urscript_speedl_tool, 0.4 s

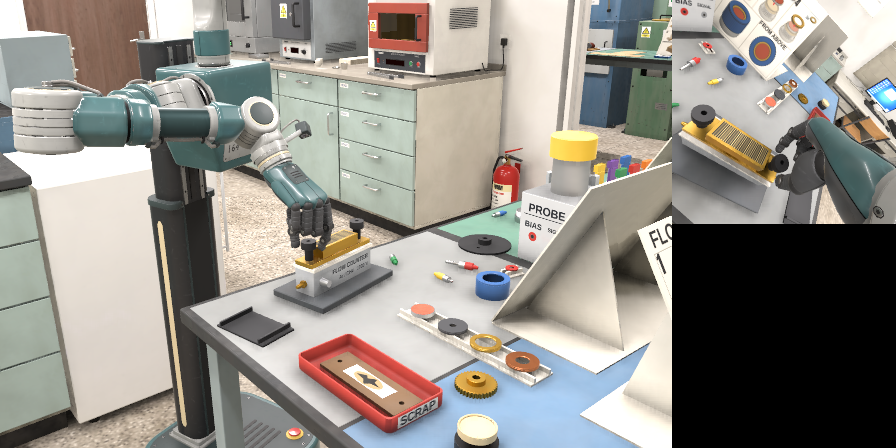R -55 413 1052, 0 100 0, 76 0 -65, 17, tips 5 24 126, 24 66 126, 7 45 69, -10 41 63, -21 40 56. Base. Camera 524, -1 34 94, 100 2 0

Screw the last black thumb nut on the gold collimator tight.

speedl(in_tool([0.000, 0.000, 0.000, 0.00, 0.00, 0.00]), a=5)
rq_move(255)
set_thumb([0.014, 0.029, -0.001])
set_index([-0.010, -0.029, -0.007])
set_middle([0.000, 0.000, 0.000])
set_ring([0.000, 0.000, 0.000])
set_little([0.000, 0.000, 0.000])
set_base([0.000, 0.000, 0.000])
